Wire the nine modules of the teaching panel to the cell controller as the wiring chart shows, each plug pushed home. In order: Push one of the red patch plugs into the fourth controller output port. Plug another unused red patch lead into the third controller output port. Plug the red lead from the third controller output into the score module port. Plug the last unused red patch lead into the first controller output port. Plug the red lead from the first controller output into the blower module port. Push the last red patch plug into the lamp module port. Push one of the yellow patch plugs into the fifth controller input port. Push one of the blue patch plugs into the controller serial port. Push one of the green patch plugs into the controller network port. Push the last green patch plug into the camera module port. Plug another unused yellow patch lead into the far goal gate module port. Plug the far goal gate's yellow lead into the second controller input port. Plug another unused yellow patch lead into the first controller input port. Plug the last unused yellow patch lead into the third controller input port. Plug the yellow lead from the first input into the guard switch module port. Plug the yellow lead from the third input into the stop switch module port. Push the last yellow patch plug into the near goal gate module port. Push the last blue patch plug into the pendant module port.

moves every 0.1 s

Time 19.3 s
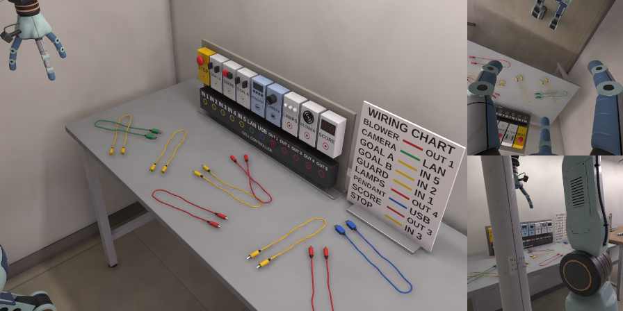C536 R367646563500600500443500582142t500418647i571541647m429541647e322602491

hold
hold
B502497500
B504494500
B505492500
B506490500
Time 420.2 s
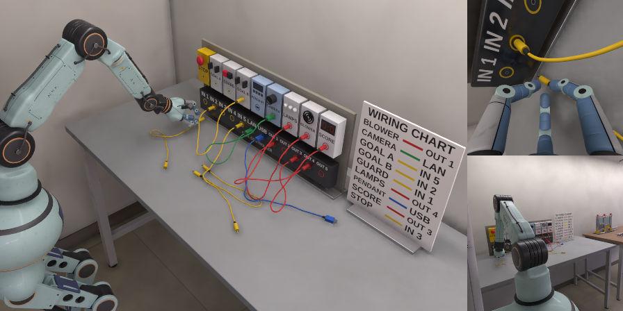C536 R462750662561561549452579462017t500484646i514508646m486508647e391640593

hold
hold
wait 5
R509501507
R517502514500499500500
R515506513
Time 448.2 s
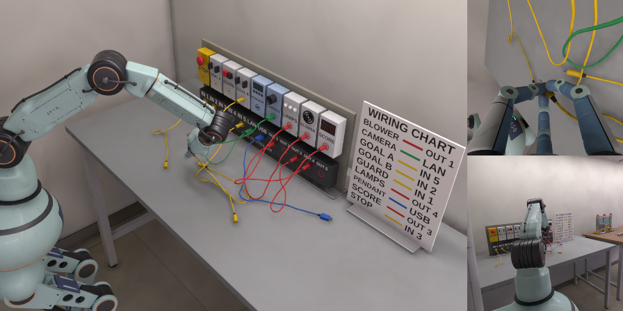C536 R465738589462576553535565433006t500491643i512503645m488504645e417646551

R493483515491512494500
R492483516491512493500
R492483517492513492500
R493484518493513492500
R495487519494512492500
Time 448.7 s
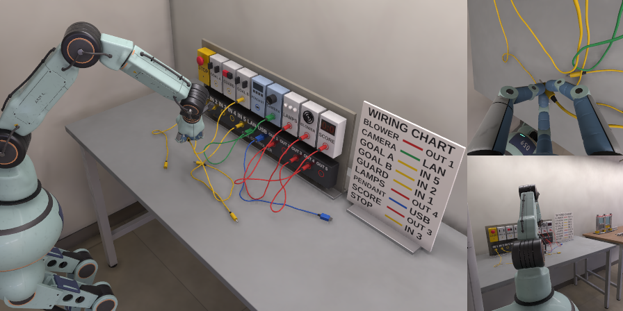C536 R462730598486587548525550417006t500491643i512503645m488504645e401628556

R499492522495512491500
R502496525496513491500
R503498527497514491500
R504499528498513491500
R504500529499513491500
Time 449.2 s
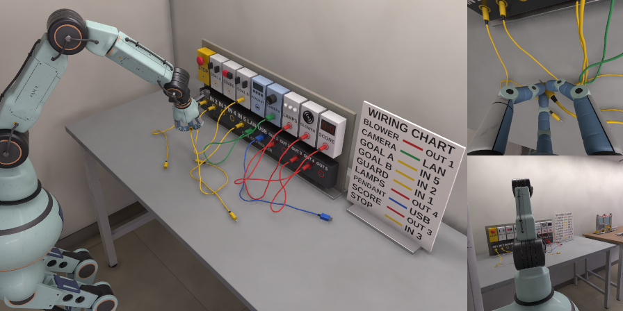C536 R464728612512590543511542410006t500491643i512503645m488504645e390621562

R503501529500514490500
R504500529502513490500
R504499529503513491500
R504500528504513491500
R504501528505513491500
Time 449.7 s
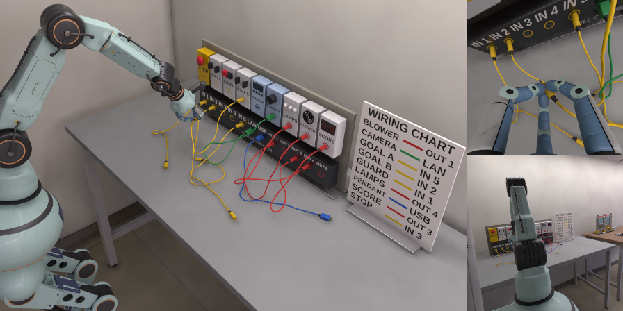C536 R467728627537584541496545411006t500492643i512503645m488504645e386620568

R506504525505513491500
R509507522505513491500
R513511520506514492500
R516514520507515492500
R516514519508514491500
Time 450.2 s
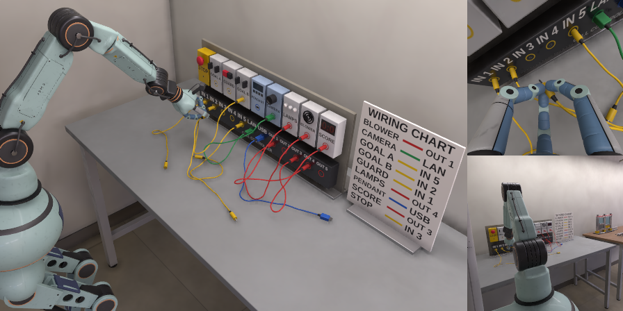C536 R474733639559572536481557420006t500492643i512503645m488504645e388626577

R515514518508512491500
R513512516507510492500
R512511513506508494500
R511508511504505496500
R511504509503503497500
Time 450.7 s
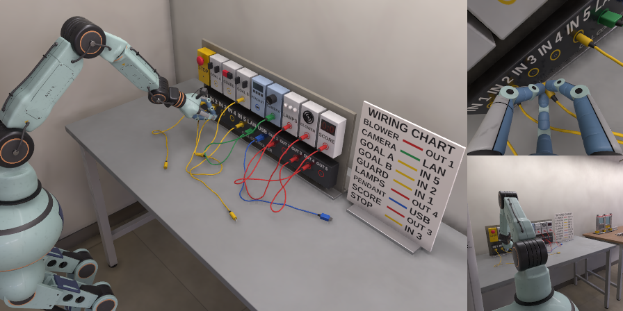C536 R481738646572561534476567430005t500492643i512503645m488504645e393635586

R507501506
Rt500501500i490499496m509498496
hold
hold
Rt500502499i490498496
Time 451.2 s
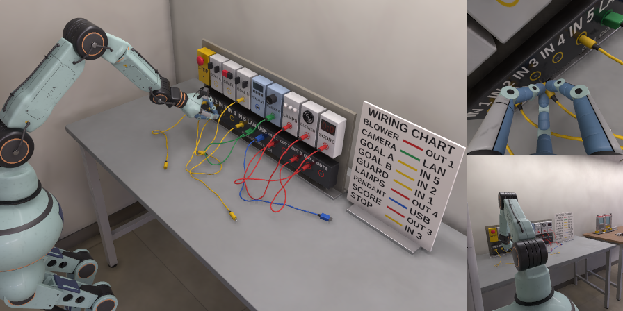C536 R482739647573560534476568431005t500492643i511503645m488504645e394637587

hold
hold
hold
Rm510497496
hold
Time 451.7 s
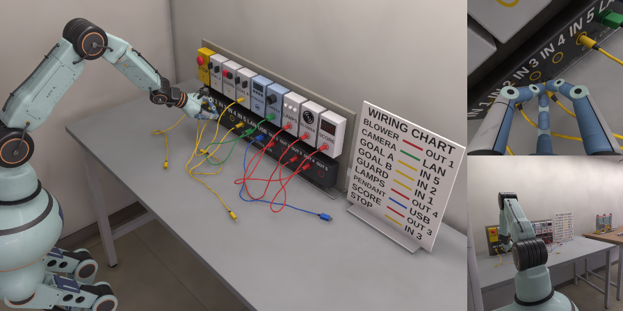C536 R482739647573560534476568431005t500492643i511503645m488504645e394637587

hold
Rt500501500
Rm509498496
Ri491499496
Ri492499497m508499497
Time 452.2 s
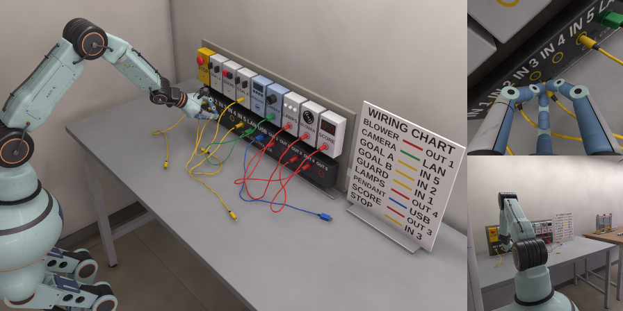C536 R482739647573560534476568431005t500493644i511503646m489503645e393637587

Rt500499501i493500498m507499498
Rt500498501i494501498m505500498
R502499501498502501500i495501498m505500498
R504499504497503502500t500498501i496501499m504501499
R504498506497504503500t500496502i500503500m500503500
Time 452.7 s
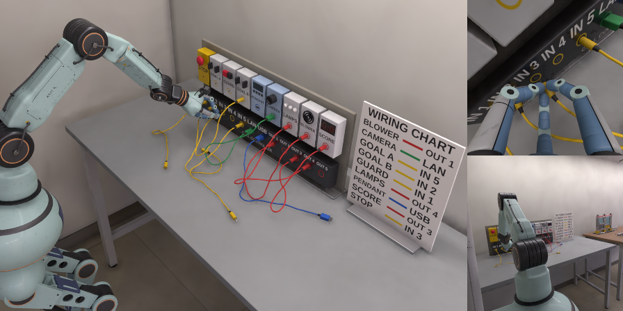C536 R484738648572562530473566429007t500490645i512504646m488505646e393637587

R503497506496504504500t500496502i499504501m500503501
R501498504
R500500502499501501500i499502500m501501500
Ri500500499m501500500
Ri500499500
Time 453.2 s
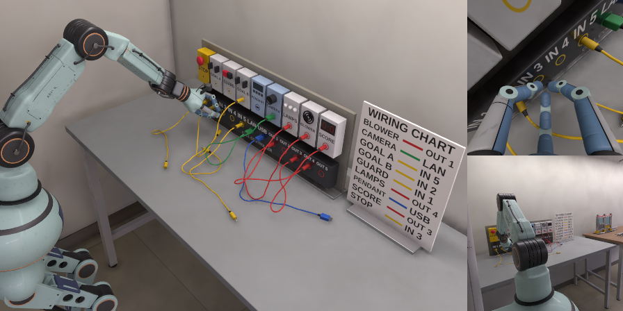C536 R484738650571565526469562428011t500487646i511507646m488508647e393638589

Rm500499500
hold
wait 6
R497501497501499500500t500499500i501500500m499500500
R494503495501498500500t500497500i503501500m498501500
R491504492502497501500
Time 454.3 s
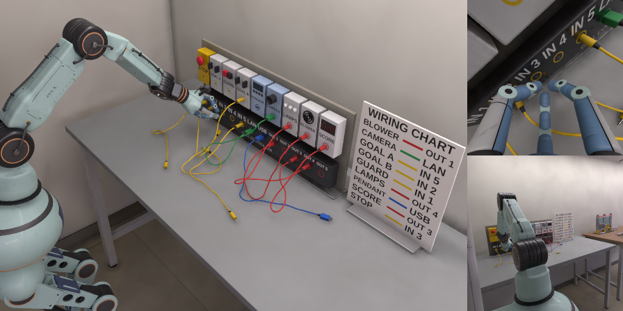C536 R482739648571565528470563429013t500485646i513507647m487507647e393637588

R490506490502497503500
R494507489500496507500m499501500
R499508490498495510500
R501508492499494511500
R501507493502493510500
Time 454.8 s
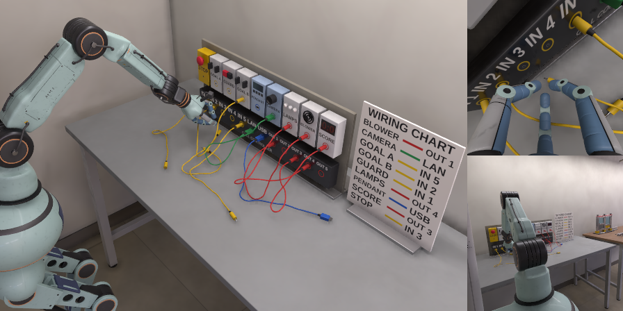C536 R480743643558575534467559426016t500484646i514508647m486508647e394636584

R501507493503494508500
R501505495504495505500
R503503497504496502500
R503504496505496501500e506502494
R500506493507495501500
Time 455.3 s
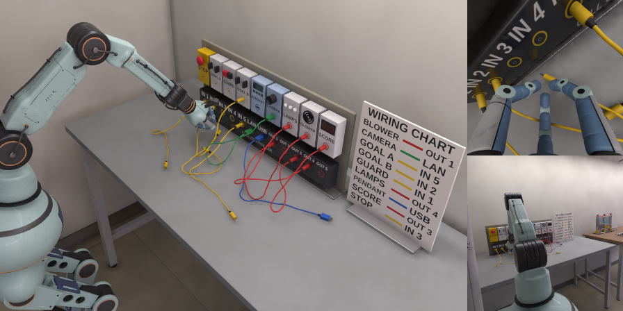C536 R480744641548576544469562428016t500484646i514508647m486508647e398638580

R504504495509494500500
R502512493509495498500
R500507492509496495500
R500507493507497493500
R501506495505499493500
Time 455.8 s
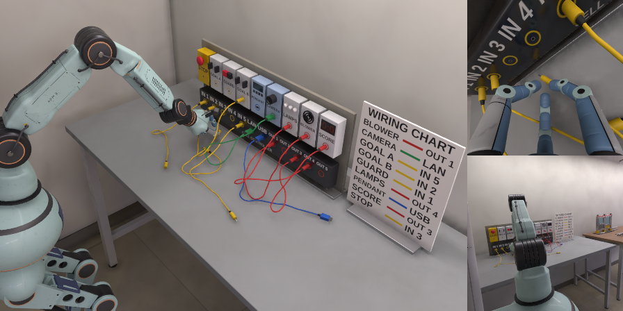C536 R481749638549564558480574436016t500484646i514508647m486508647e403639577

R501505496503500493500
R500504497501500495500
R500503498501500497500
hold
hold
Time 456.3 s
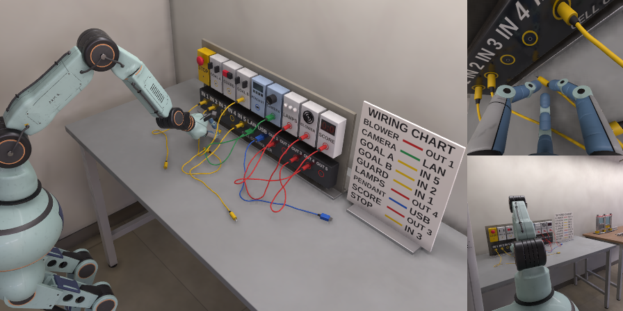C536 R482750637554560560484577438016t500484646i514508647m486508647e404641577

hold
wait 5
R503501503502497504500
R506503506504493508500
R507504506504491509500
R507504507505491509500
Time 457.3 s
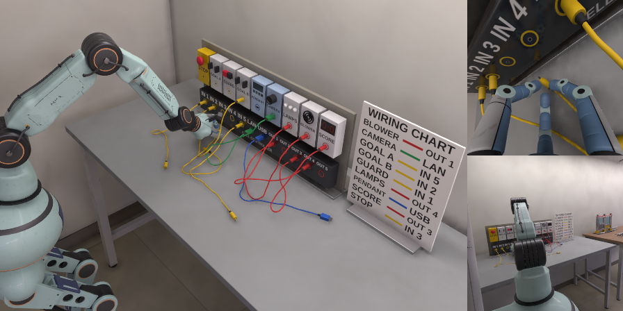C536 R483751639542561567483578439016t500484646i514508647m486508647e408644575

R507504506505491510500
R506506505504491510500
R504507505
R502508505501498502500
R501508504
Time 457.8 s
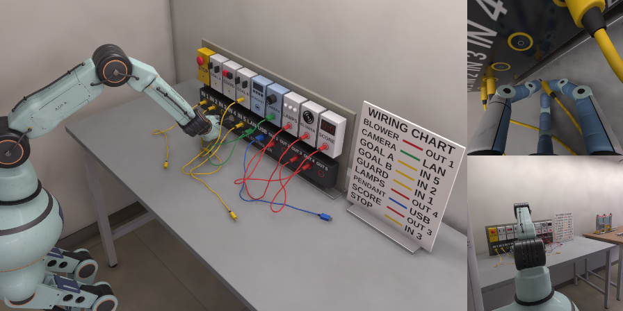C536 R485754642526562574479579442016t500484646i514507647m486507646e413652574

R501507502
R500506501i500503500
Rm500504501
Ri500506501m499506501
Rm499507502
Ri500507502
Ri501508502m499508502
Ri501509502m499509502
R500505501i501509502
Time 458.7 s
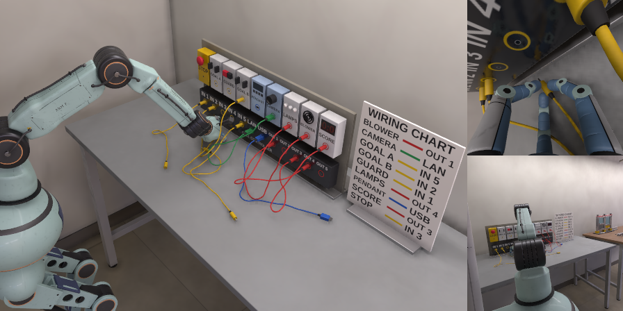C536 R486755643526561575480579442014t500484646i514505646m486505646e414653574

Ri501510502m499510503
hold
Ri501511503m499511503
Rt500503500i501508502m499507502
R500506501t500503499i496501499m503501499
R500507502t500506497i492498496m508498496
Rt500507496i489496495m511496495
Rt500506497
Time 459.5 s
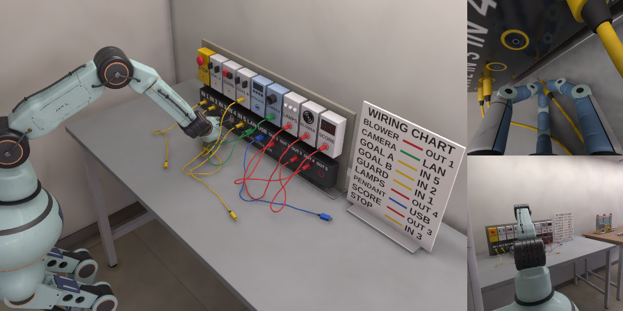C536 R486756643526561574480579442008t500488645i512502644m488502644e414654574

hold
hold
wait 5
R500502501
R500496501
R500489501499501500500
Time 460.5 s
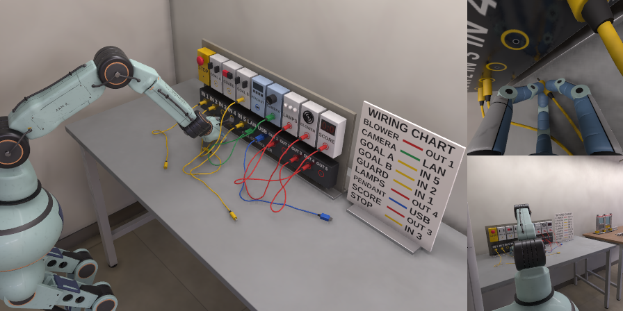C536 R486755643526562574479579442007t500490644i512503645m488503645e414653574

R499485502496502500500
R497486502492504500500
R496488502488507500500
R496490503487509499500
R496491503487510497500
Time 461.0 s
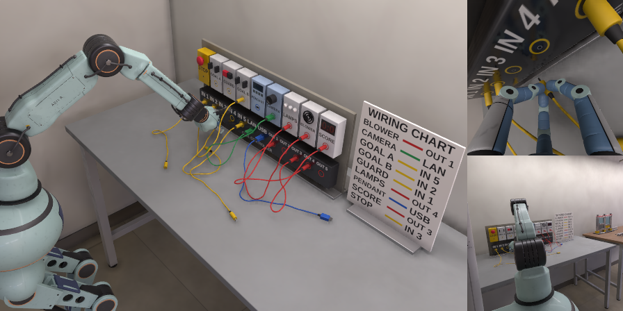C536 R485749644533572561474569433006t500491644i512503645m488503645e407644577

R495492503488511496500
R494492502490511494500
R494492502491511492500
R495495501494509493500
R497495502497506494500
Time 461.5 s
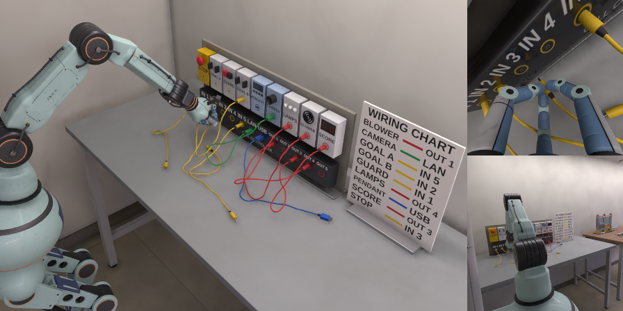C536 R483744644551576540467561428006t500491643i512503645m488503645e398638582

R497497502498505494500
R497497502499505494500
R497496500499505493500
R496495500500506490500
R495494501501507487500
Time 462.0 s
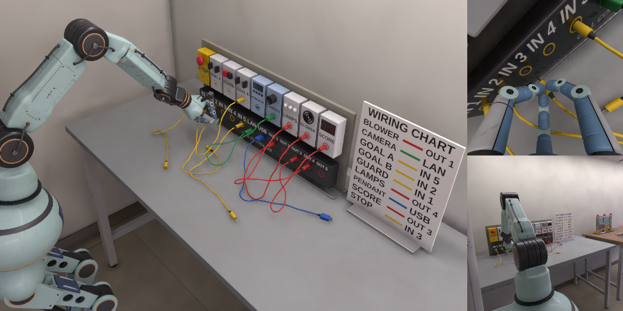C536 R481742645565569532468563429006t500492643i512503645m488503645e394636585

R495494502503506488500
R497495502503505490500
R501497504503503494500
R504499505502501497500
hold
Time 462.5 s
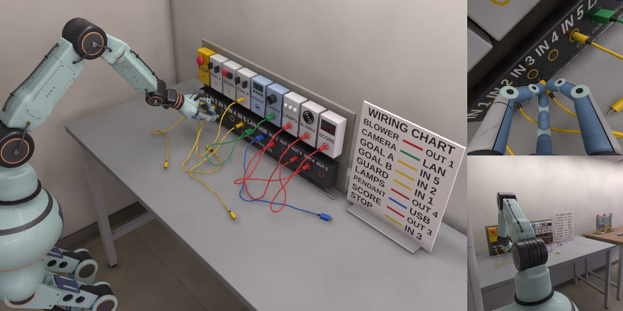C536 R481739646577557530473571435006t500492643i512503645m489503645e393637588

R501500501500500499500
hold
R500500500
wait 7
R501499501
R502497503
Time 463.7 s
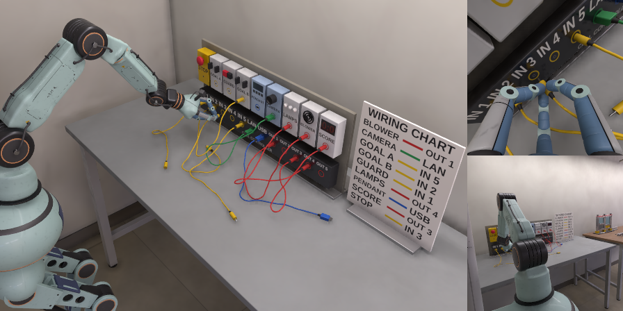C536 R482739647577556531474571435006t500492643i512503645m489503645e393638588

R502497503
R502497503
hold
hold
hold
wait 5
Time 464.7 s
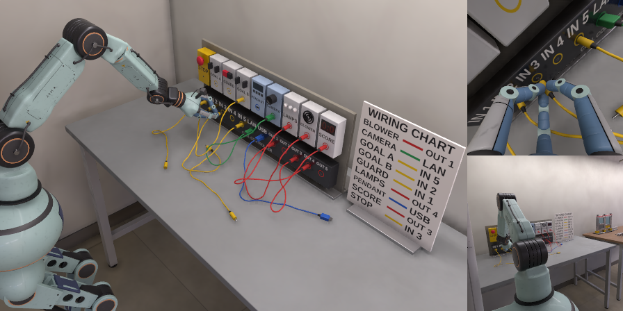C536 R482738648577556531474571435006t500492643i512503645m489503645e393638588

R501501502
R502502503
R501502503
R501502502
R502501502
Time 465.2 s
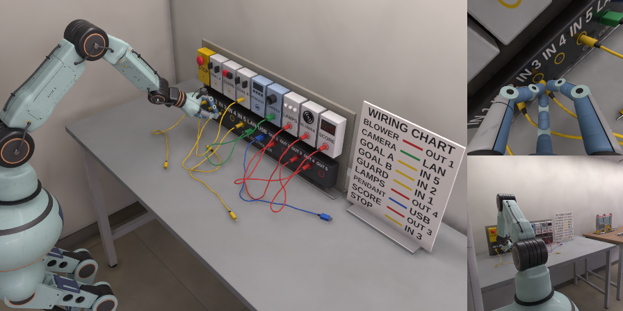C536 R483739649577556530474571435006t500492643i512503645m489503645e393639589

R503500502
R502500502
Rt500501500
hold
hold
R502499502t500502499i489497495m511497495
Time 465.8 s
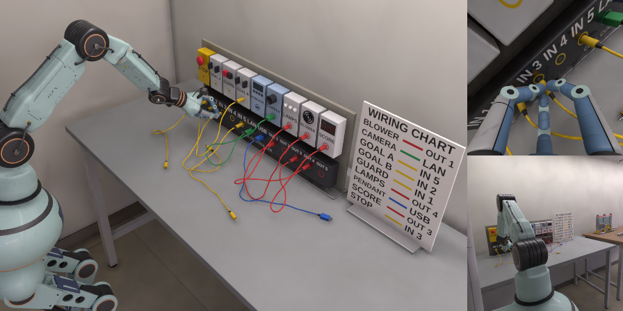C536 R484739650577556530474571435005t500492643i512504645m489504645e393639589

R503499502t500503499
R503499503
R503500503m511496495
R503500503i488496495
R503500503i489496495
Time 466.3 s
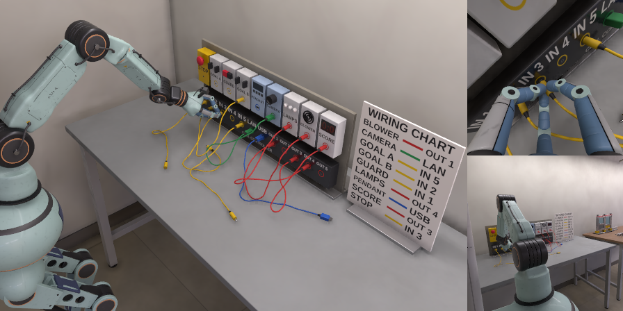C536 R484738650577556530474571435004t500494643i512504645m489504645e394640590

Ri489496495
Rt500501500i490497496m510497496
Rt500500501i491497496m509497496
hold
Rt500498501i493498498m507498498
